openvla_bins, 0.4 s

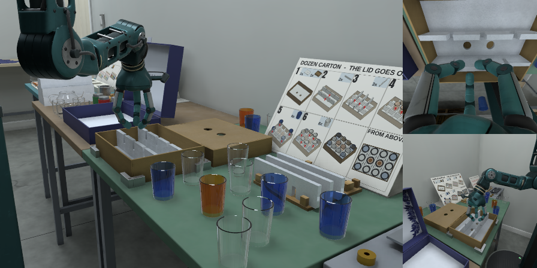R -180 -30 1023, -2 97 26, 3 26 -97, 23, tips 0 -20 151, 17 10 151, -17 10 151. Base. Camera 363, 0 -96 -28

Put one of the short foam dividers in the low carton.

183 126 104 129 161 136 33 128 129 128 127 127 128 129 127 128 128 128 128
